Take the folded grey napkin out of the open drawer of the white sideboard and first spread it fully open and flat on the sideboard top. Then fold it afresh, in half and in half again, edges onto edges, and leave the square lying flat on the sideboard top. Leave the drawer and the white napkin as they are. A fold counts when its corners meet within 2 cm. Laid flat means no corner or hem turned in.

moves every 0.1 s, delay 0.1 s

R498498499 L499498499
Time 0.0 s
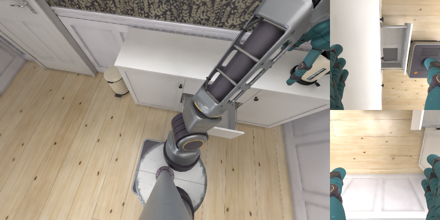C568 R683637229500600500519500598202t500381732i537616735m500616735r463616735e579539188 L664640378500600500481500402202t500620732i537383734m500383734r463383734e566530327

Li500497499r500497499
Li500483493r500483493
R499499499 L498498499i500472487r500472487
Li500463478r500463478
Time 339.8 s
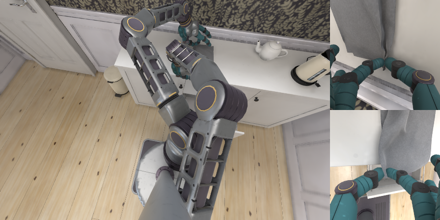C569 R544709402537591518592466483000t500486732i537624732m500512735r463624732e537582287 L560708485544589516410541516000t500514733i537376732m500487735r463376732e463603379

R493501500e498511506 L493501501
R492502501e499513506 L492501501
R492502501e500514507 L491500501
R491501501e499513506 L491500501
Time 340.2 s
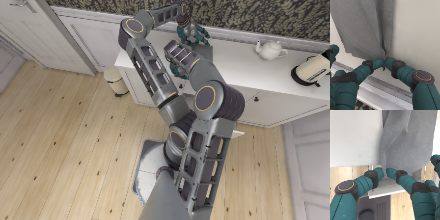C569 R541710403537591517592466483000t500486732i537624732m500512735r463624732e537584288 L557709486544589516410541517000t500514733i537376732m500487735r463376732e462604379

R492499501e497510505 L492499501
R494500500e496509505 L494499500
R496499500e497507504 L496498500
R497499499e498507504 L498498499
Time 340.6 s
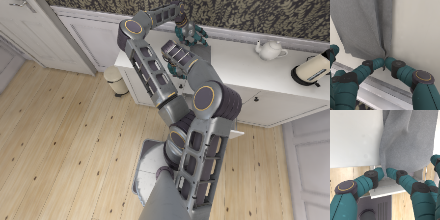C569 R538710404537591518592466483000t500486732i537624732m500512735r463624732e536586289 L553710487544588516410541516000t500514733i537376732m500487735r463376732e461605378

hold
hold
hold
L500498499
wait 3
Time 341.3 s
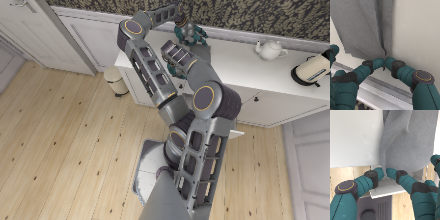C569 R537711404537591518592466483000t500486732i537624732m500512735r463624732e536587290 L553710487544589516410541516000t500514733i537376732m500487735r463376732e461605378

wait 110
Rt500520491i500503499m500470485r500503499
Rt500503495i500518491m500490492r500517491
Rt500483499i500528483m500514498r500532481
Rt500478500i500529481m500525500r500529482
Rt500473501i500521485m500528502r500520485
Rt500484501i500513490m500516502r500509492
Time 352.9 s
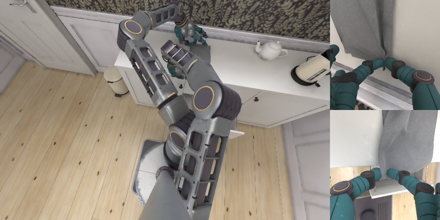C569 R537711404537591518592466483020t500474731i537650718m500523733r463653716e536587290 L553710487544589516410541516000t500514733i537376732m500487735r463376732e461605378

Rt500493500i500508494m500505500r500506494
hold
Rr500504496
R500498499r500504497
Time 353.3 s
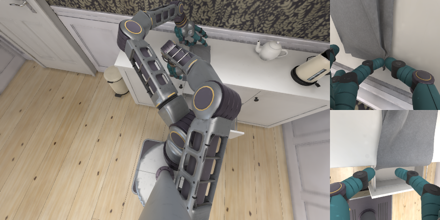C569 R537711404537591518592466483050t500459732i537664707m500538734r463657713e536587290 L553710487544589516410541516000t500514733i537376732m500487735r463376732e461605378

R500495498
R498491497
R499487495501503502500r500506494
R503485493503509506500r500506494
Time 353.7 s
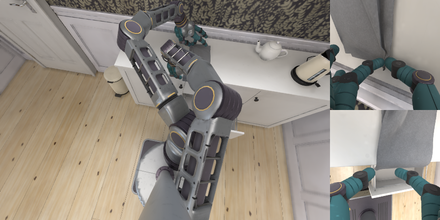C569 R537709403537591518592466483050t500460732i537664706m500538734r463658712e536586289 L553710487544589516410541516000t500514733i537376732m500487735r463376732e461605378

R507483493505513510500r500506494
R508482492506514512500r500504496
R508482492506514513500 L501498498
R507482492505514513500r500504496
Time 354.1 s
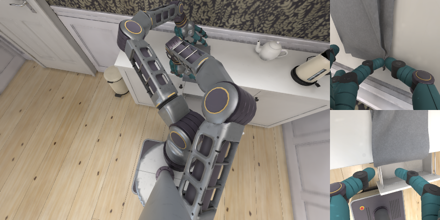C569 R538703401529594519591478466050t500460732i537664707m500538734r463658712e543580284 L553710487544589516410541516000t500514733i537376732m500487735r463376732e461605378

R507483492505513512500r500504496
R507484492505513512500r500504496
R508485491505514512500r500504496 L500498499t500478490i500501500m500532485
R510486491505514512500r500505496 Lt500480491m500529487
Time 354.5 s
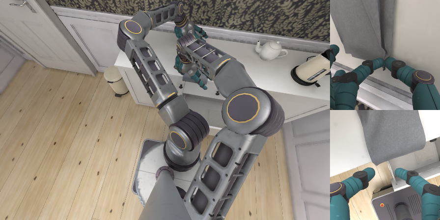C569 R541697398516596523584498446050t500460732i537664707m500538734r463654715e554575276 L553710487544589516410541516000t500514733i537376732m500487735r463376732e461605378

R511487491504514512500
R512490492503515510500 L500498499t500483492m500525489r500501500
R512492493502516508500r500506494 Lt500482492
R511494493502517507500r500506495 Lm500526488
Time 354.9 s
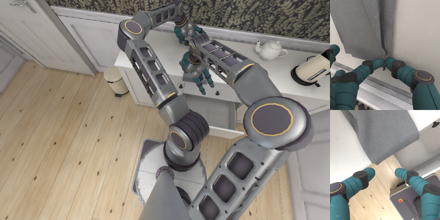C569 R544692395506596527569515429050t500460732i537664707m500538734r463658712e563571268 L553710487544589516410541516000t500514733i537377732m500487735r463376732e460605379

R512494493501517506500r500506494 Li500499500r500499500
R512495493501517506500r500506494e501497497 Lt500483493i500500501m500524490r500500501
R513496493501517506500r500505495 Lt500485494m500522491
R514497493501517506500r500506494 Lt500484493i500501500r500501500
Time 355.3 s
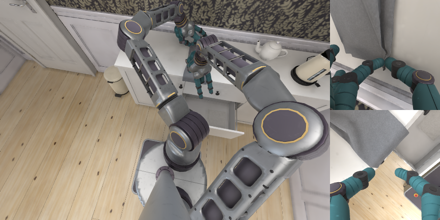C569 R549690393504596528546523414050t500460732i537664707m500538734r463660711e566568264 L553710487544589516410541516000t500514733i537376732m500487735r463376732e460605378

R515496493501517506500r500506494 Lm500523490r500500499
R515496492501517506500r500506494 Li500499499
R514497493501517506500
R514497493501517506500
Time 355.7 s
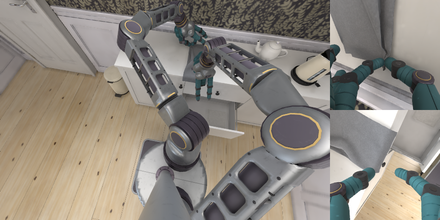C569 R556689390502596529519528406050t500460732i537664707m500538734r463659711e568566260 L553710487544589516410541516000t500514733i537377733m500486735r463377732e460605378

R515497493500517505500
R515498493501517505500
R514499494501517506500 Lt500487494i500501500m500519492r500501501
R515500494501517506500 Lt500488495m500517493r500500501
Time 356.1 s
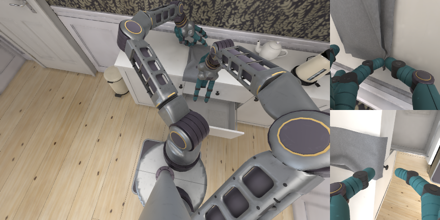C569 R562689387501595530490530405050t500460732i537664707m500538734r463659711e570564257 L553710487544589516410541516000t500514733i537376732m500486735r463376732e460605378

R516500494500517507500 Li500499500
R515500495500516508500e507506499 Li500499500
R515500495500515510500e510509499
R516501495500515510500e514512498 Lr500500499
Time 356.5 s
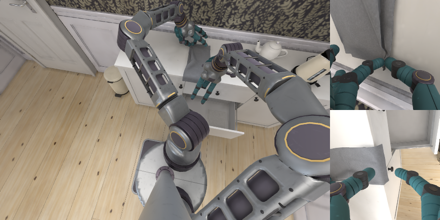C569 R569690385498595531463528412050t500460732i537664707m500538734r463659711e573564255 L553710487544589516410541516000t500514733i537376732m500486735r463376733e460605379

R517502495500515510500e522519495 Lt500487495m500518493
R516503495500515510500e523521494
R516503495500516510500e522521494
R516503496500515510500e523522493 Lt500487494m500519492
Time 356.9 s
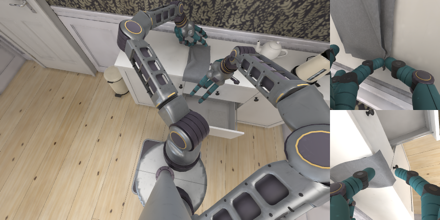C569 R575691384491594532439520423050t500460732i537664707m500538734r463659711e581569251 L553710487544589516410541516000t500514733i537376732m500486735r463377732e460605379

R515503496500515510500e520521494 Lt500488495m500518493
R516504496500515510500e517518494
R515504496500515510500e519521492 Lt500487494m500518492
R514503496501515510500e519521491 Lt500486494m500520492
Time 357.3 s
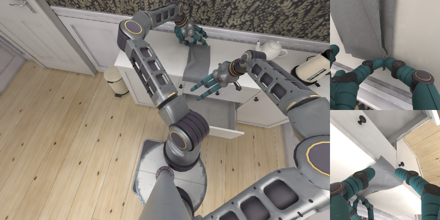C569 R582693383485593534420509440050t500460732i537664707m500538734r463659711e589576247 L553710487544589516410541516000t500514733i537376732m500486735r463376732e460605379

R513503496501516510500e517519491
R512503496500516510500e518522491 Lt500487494m500519492
R512503497500515511500 Lm500518492
R512504497499514511500e515525496 Lt500488495m500518493
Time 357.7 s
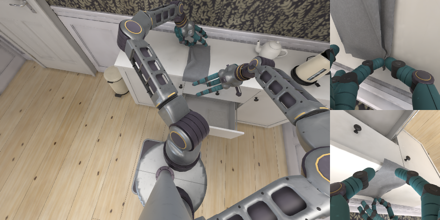C569 R588695382480590539408496462050t500460732i537664707m500538734r463659711e597583241 L553710487544589516410541516000t500514733i537376732m500486735r463376732e460605379

R511504498497514511500e513527499
R511504499496513512500e510527502
R510504500496513512500e510530503
R509505499496513512500e508528504
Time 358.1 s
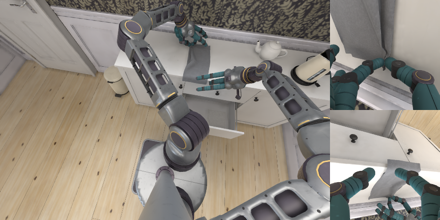C569 R593697381472587540404478483050t500460732i537664707m500538734r463659711e603592239 L553710487544589516410541516000t500514733i537376732m500486735r463376732e460605379

R507505499496513512500e507527503 Lt500487494m500519492
R507504500496514512500e508529502 Lt500488495m500518493
R507504500496514512500e506526502
R506505500496513511500e505526502
